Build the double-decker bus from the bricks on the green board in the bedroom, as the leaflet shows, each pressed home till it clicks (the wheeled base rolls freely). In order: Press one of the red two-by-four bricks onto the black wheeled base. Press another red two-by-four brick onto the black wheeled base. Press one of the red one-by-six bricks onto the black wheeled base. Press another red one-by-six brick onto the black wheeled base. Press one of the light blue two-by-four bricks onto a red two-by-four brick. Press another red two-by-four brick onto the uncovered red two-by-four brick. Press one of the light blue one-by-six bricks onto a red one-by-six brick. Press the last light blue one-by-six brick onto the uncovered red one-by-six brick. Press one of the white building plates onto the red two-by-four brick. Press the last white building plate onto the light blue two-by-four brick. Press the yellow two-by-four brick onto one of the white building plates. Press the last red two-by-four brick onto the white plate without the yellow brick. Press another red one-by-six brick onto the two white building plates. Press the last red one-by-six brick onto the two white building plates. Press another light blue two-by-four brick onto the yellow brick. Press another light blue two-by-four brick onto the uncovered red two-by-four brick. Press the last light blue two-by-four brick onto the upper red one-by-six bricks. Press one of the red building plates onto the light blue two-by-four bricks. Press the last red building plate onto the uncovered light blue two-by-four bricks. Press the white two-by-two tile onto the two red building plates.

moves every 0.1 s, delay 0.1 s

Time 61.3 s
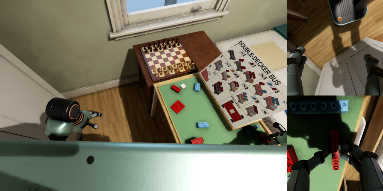C563 R678694278500600500587500549024t500479645i512520647m488520646e626592237 L437653289500600500461500408126t500575645i512426647m488426647e424620215

R499498499
hold
hold
Rt500505500i500495500m500495500
hold
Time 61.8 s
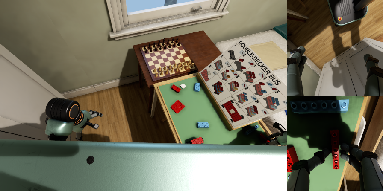C563 R678693278500600500587500549024t500479645i512520647m488520646e626592236 L437653289500600500461500408126t500575645i512426647m488426647e424620215

Rt500505500i500495500
Rt500505500i500495500m500495500
Rt500505500i500495500m500495500
Rt500501500i500499500m500499500
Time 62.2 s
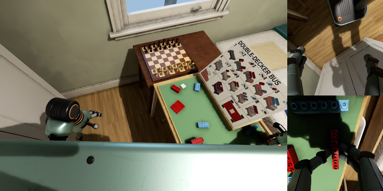C563 R678693278500600500587500549013t500484646i512515647m488515647e626592236 L437653289500600500461500408126t500575645i512426647m488426647e424620215

Rt500511495i500491496m500492496
Rt500521489i500483492m500483492
Rt500529482i500477488m500477488
Rt500528484
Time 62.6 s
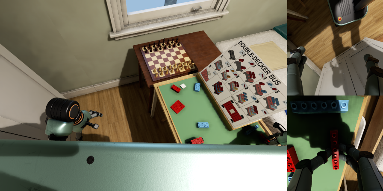C563 R678693278500600500587500549010t500486645i512514646m488513646e626592236 L437653289500600500461500408126t500575645i512426647m488426647e424620215

Ri500477489
Rm500477489
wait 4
R498495499
R496488498
